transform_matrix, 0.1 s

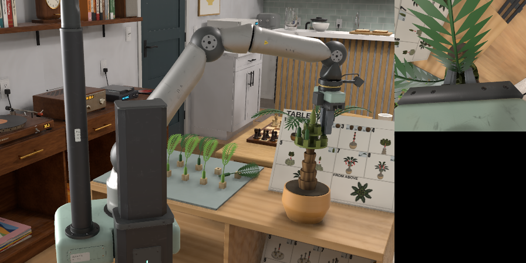R -25 -577 284, 0 0 -100, -100 6 0, 17. Base. Camera -1272 202 686, 92 -28 -28, -28 -96 2
matrix: -0.058 -0.998 0.004 -0.025 -0.998 0.058 0.003 -0.577 -0.004 -0.004 -1.000 0.284; gripper: 0.017
base: 0.000 0.000 0.000

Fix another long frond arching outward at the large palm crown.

matrix: -0.058 -0.998 0.004 -0.025 -0.998 0.058 0.003 -0.577 -0.004 -0.004 -1.000 0.298
